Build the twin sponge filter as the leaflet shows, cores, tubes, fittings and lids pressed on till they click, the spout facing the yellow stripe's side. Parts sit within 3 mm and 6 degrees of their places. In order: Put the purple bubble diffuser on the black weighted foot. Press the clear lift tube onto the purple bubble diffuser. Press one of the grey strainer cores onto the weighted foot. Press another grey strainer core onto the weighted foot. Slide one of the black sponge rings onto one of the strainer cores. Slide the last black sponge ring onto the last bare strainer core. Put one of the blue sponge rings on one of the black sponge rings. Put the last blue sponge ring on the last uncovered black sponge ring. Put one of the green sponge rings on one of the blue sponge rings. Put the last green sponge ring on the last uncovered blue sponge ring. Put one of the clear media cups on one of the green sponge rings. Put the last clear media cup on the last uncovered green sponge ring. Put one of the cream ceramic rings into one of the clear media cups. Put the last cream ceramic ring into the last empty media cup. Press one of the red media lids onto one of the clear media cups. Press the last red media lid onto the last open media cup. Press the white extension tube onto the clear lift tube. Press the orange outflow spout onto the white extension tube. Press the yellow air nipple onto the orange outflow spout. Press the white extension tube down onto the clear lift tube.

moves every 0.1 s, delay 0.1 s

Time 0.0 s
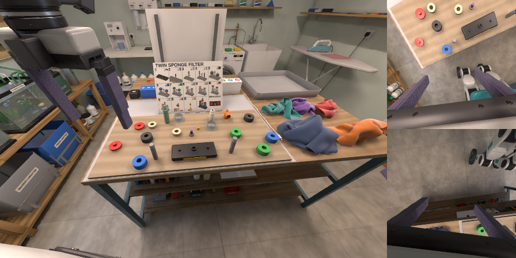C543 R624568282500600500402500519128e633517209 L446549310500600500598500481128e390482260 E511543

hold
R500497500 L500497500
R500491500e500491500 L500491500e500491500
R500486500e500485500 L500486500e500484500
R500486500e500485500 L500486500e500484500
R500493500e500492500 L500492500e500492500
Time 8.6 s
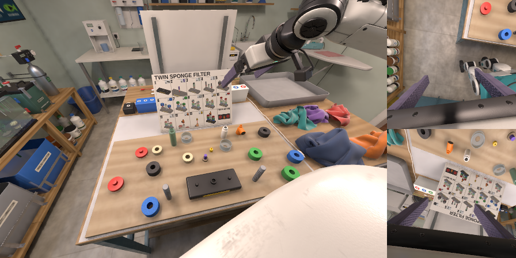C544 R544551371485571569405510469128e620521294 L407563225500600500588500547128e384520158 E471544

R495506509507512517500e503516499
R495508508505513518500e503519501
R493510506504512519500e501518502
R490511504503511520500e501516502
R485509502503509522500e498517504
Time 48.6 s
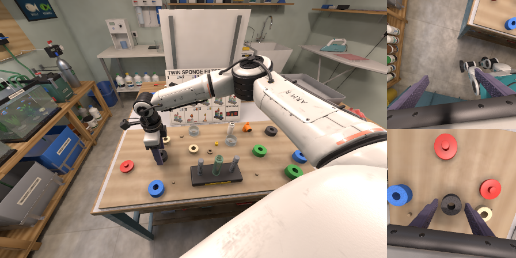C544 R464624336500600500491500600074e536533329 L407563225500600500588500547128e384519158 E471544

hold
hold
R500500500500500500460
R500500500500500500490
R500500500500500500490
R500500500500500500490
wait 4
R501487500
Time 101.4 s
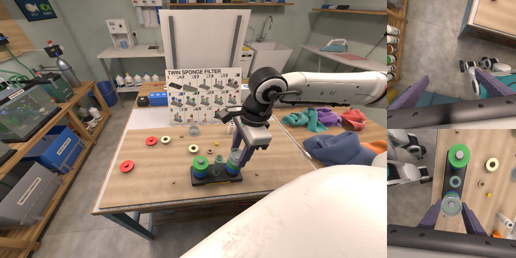C544 R539598316500600500490500600054e613531306 L407563226500600500588500547128e384520158 E471544

hold
hold
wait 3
R500485500
R499471503e498490501
R491472515e490484509
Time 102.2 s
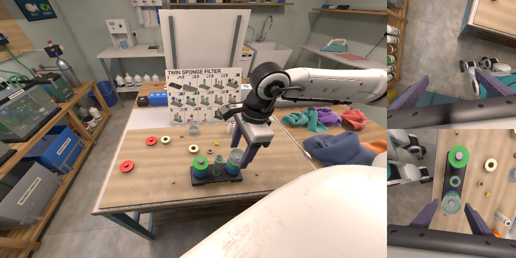C544 R539596316500600500490500600074e613531306 L407563225500600500588500547128e384520158 E471544

R482481528e480485518
R475495538e473487523
R472507543
R472516543
R473522542
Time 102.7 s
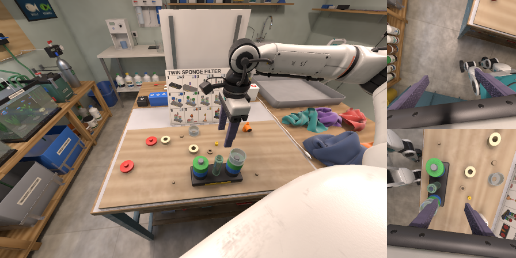C544 R527590334501600499490501600074e602524315 L407563225500600500588500547128e384519158 E471544

R473525542
R473526542
R473526541
R474526541e463506514
R474526541
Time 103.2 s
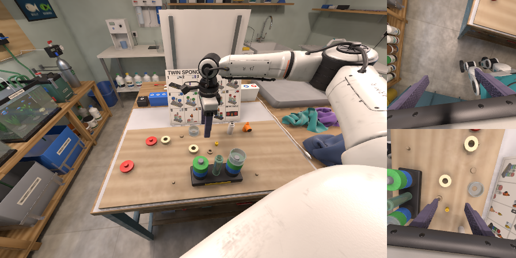C544 R513603357501600499490501600074e582526326 L407563225500600500588500547128e384519158 E471544

R475525540
R479521533
R485515524
R492508513
hold
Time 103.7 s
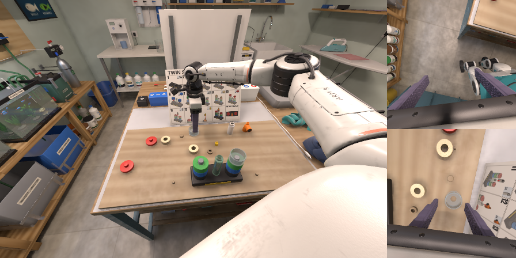C544 R502614374501600499491501600074e562532331 L407563225500600500588500547128e384519158 E471544

R500501501
hold
R500502500
R500512501
R501523501500501500500
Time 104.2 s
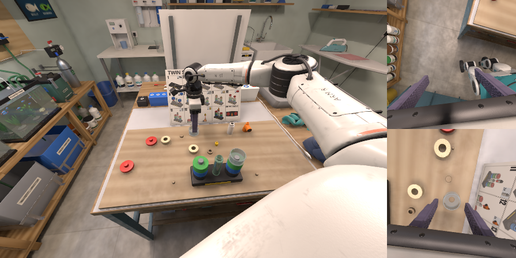C544 R501614375500600500490500600074e561533331 L407563225500600500588500547128e384519158 E471544

R501525501
R500520501500500500460
R499511500500500500460
R500505500500500500460
R500501500501500501460
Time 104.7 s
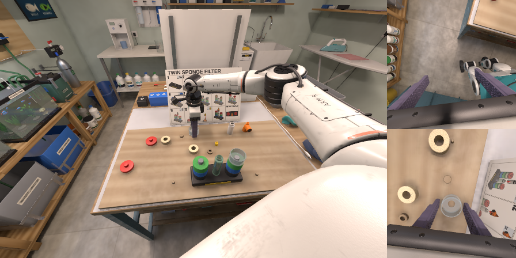C544 R501625375500600500491500600056e559538332 L407563225500600500588500547128e384519158 E471544

R500501500500500500490
R500501500500500500490
R500501500500500500490
hold
hold
hold
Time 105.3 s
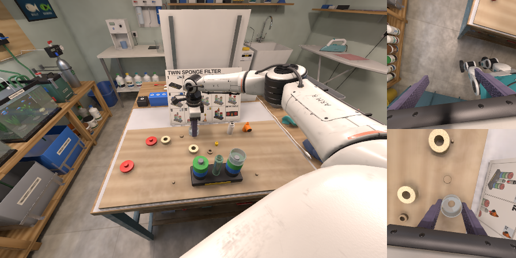C544 R501625375500600500491500600054e559538332 L407563226500600500588500547128e384520158 E471544

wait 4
R500488499
R501475495
R502469482
R503470467
R504473459
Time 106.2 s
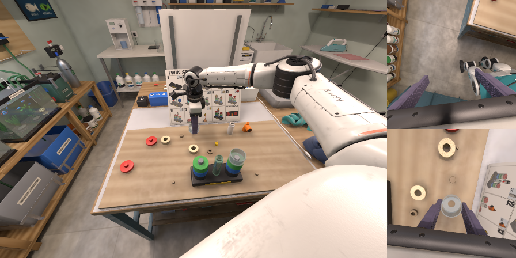C544 R502615370500600501491499600054e564533331 L407563225500600500588500547128e384519158 E471544

R504477456e521484495
R505478455e519483494
R505478455
R504478455
R504478455
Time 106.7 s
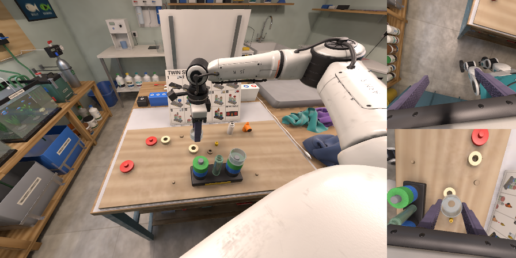C544 R504602345500600501491499600054e576524328 L407563225500600500588500547128e384519158 E471544

R504478455
R504479455
R504482454
R504487456
R503499467e500494499
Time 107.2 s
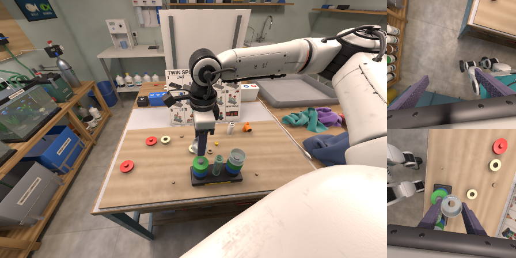C544 R506591320500600501491499600054e581519325 L407563225500600500588500547128e384519158 E471544

R502509481
R500509491
hold
R500500500
hold
hold
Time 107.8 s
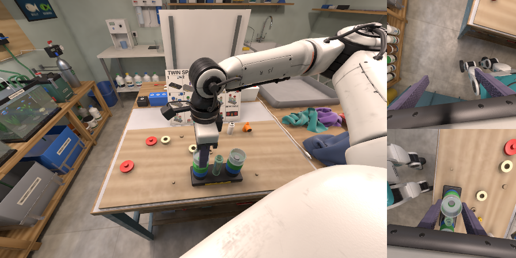C544 R507593313500600500491500600054e581519325 L407563225500600500588500547128e384520158 E471544

R500503500
R500505500
R500506500
R500506500
R500509500
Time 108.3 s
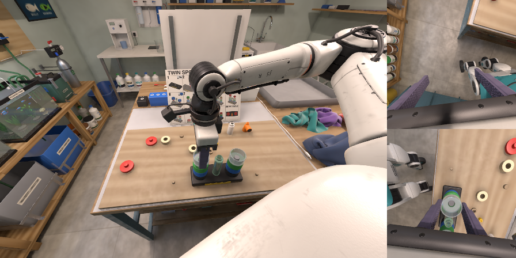C544 R507595313500600500491500600054e581519326 L407563225500600500588500547128e384520158 E471544

R500510500
R501507500
hold
hold
R500501500500500500520
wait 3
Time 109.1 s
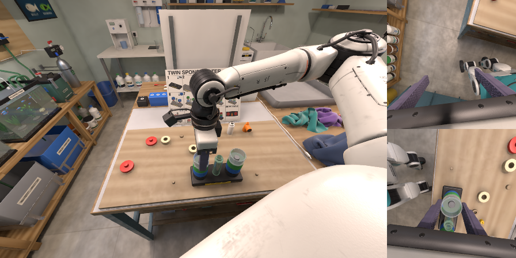C544 R507598313500600500491500600054e581521326 L407563225500600500588500547128e384520158 E471544

hold
hold
hold
hold
R500485501
R499471503500500500490
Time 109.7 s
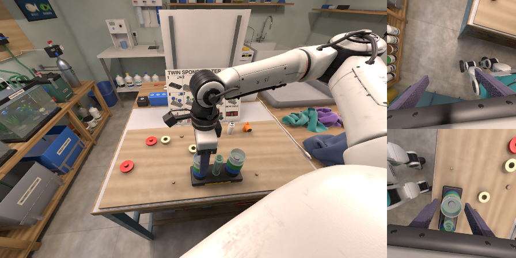C544 R507598313500600500491500600074e581521326 L407563225500600500588500547128e384520158 E471544

R497472516
R494481532
R491495544e494498502
R490510548
R492527541
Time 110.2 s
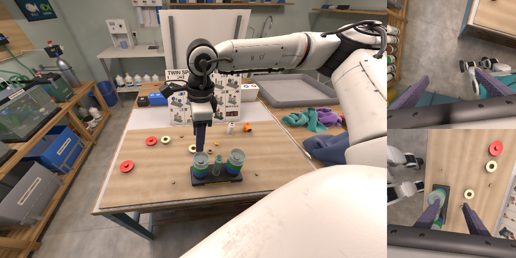C544 R504588328500600499491501600064e580518325 L407563225500600500588500547128e384520158 E471544

R494541532
R496548525
R497549520
R497541515
R498530511e495509502
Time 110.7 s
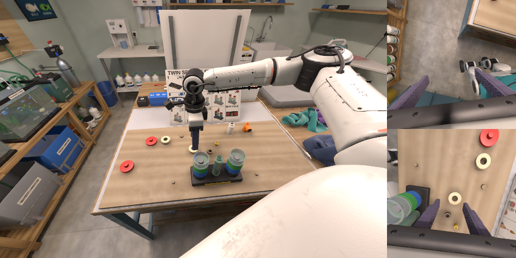C544 R502609343501600499491501600064e574528329 L407563225500600500588500547128e384520158 E471544

R499516506
R499505502
hold
hold
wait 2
R500507499
